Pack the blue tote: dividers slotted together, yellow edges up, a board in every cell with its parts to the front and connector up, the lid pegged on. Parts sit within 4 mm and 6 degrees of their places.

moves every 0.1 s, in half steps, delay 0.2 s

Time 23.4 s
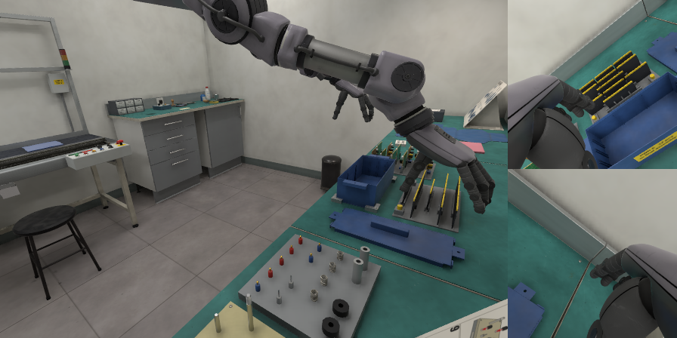C521 R587560360500600500579500438096t515488623i526605624m505606625r484606622l460602603e494474383 L586544480500600500421500562096t515512623i526395624m505394625r484394622l460398603e510474550

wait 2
R503500497499500499500
R506498494497500494500
R511496491494500489500
R514494488494500483500
R518492487492500479500
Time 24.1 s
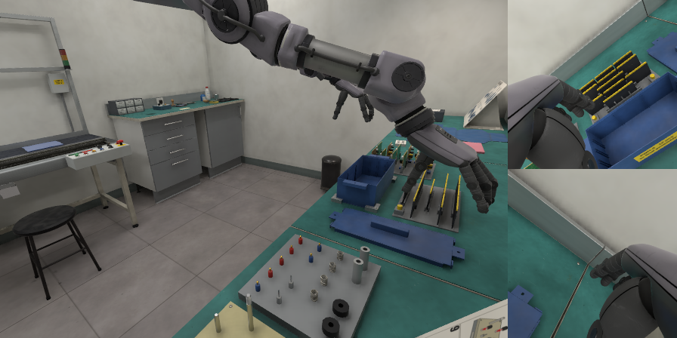C521 R588560359503600498579497438096t515488623i526605624m505606625r484606622l460602603e494474383 L586544480500600500421500562096t515512623i526395624m505394625r484394622l460398603e510474550

R522488485490500476500
R527484487488498472500
R528480491488494466500
R527476492489492462500
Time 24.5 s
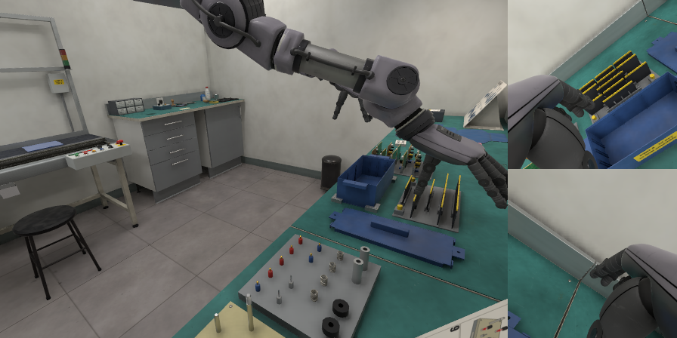C521 R593558356517598492577481439096t515488623i526605624m505606625r484606622l460602603e493476384 L586544480500600500421500562096t515512623i526395624m505394625r484394622l460398603e510474550

R525472497489488459500
R524466501491484455500
R519462507493478455500
R509460508498474456500e475522503
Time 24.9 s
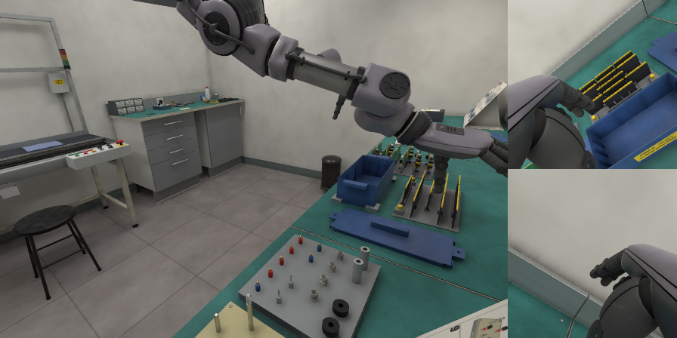C521 R599552355544589487573456447096t515488623i526605624m505606625r484606622l460602603e490479385 L586544480500600500421500562096t515512623i526395624m505394625r484394622l460398603e510474550

R497462503499472463500
R487470502504470473500
R476478499507468481500
R469486501511466491500
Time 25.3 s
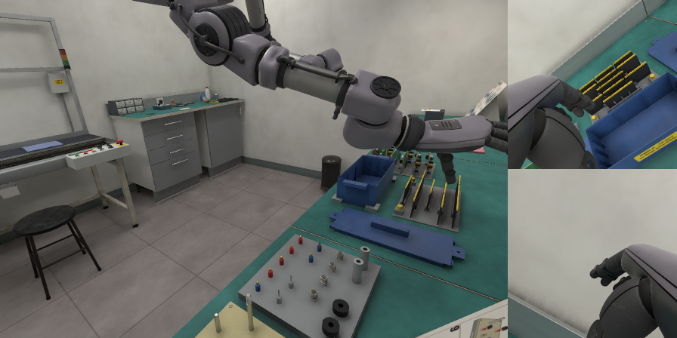C521 R602544357569572496566435461096t515488623i526605624m505606625r484606622l460602603e485483385 L586544481500600500421500562096t515512623i526395624m505394625r484394622l460398603e510474550

R459494499513466501500
R453500497516468510500
R445508491517470519500
R439512483519476529500
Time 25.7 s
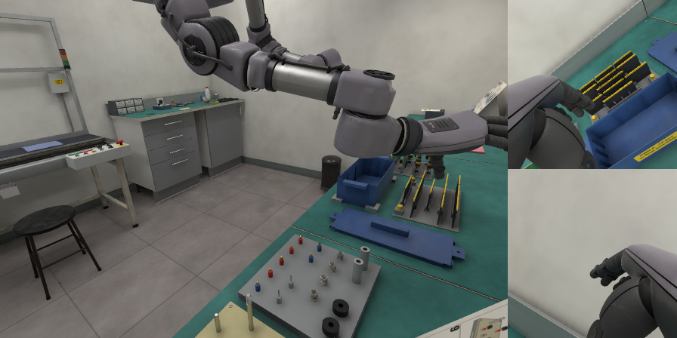C521 R595541358570569519571435473096t515488623i526605624m505606625r484606622l460602603e480487385 L586544480500600500421500562096t515512623i526395624m505394625r484394622l460398603e510474550

R430514475519482541500
R423516465519492549500
R416516455520502555500
R410514444515514559500
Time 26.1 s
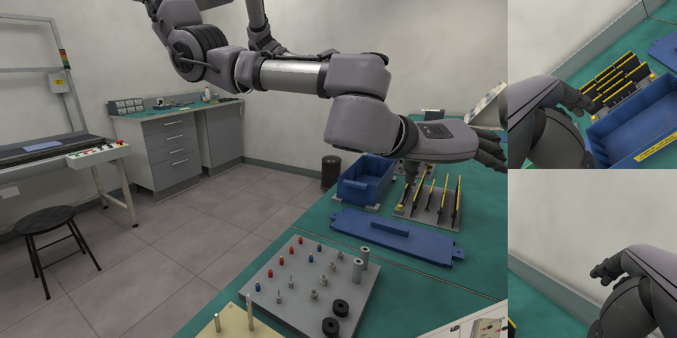C521 R580544355549579538587456478096t515488623i526605624m505606625r484606622l460602603e475490384 L586544480500600500421500562096t515512623i526395624m505394625r484394622l460398603e510474550

R404512436513526562500
R401504430508536561500
R398494424506546558500
R398486424501554557500
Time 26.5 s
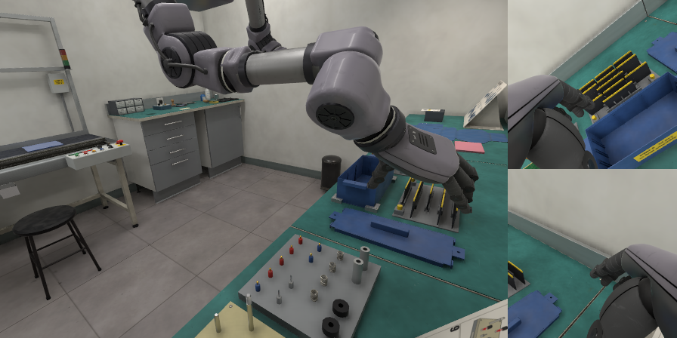C521 R560547343519588543593498463096t515488623i526605624m505606625r484606622l460602603e470493383 L586544481500600500421500562096t515512623i526395624m505394625r484394622l460398603e510474550

R396478423497562552500
R399468426493566545500
R401460430488570538500
R402454434484572534500
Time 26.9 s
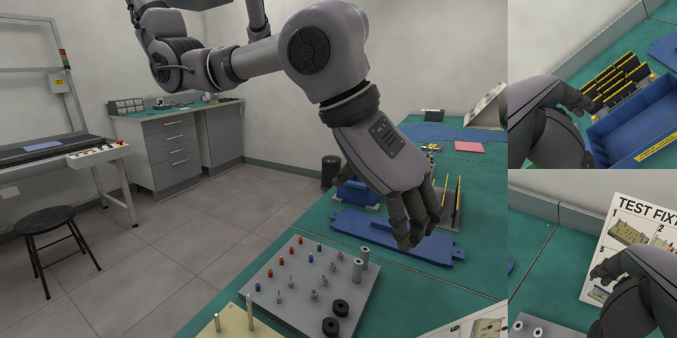C521 R538544327502592540566529430096t515488623i526605624m505606625r484606622l460602603e465495382 L586544480500600500421500562096t515512623i526395624m505394625r484394622l460398603e510474550

R407450444481572529500
R411446451479570524500
R418446458478566517500
R424448463476562513500
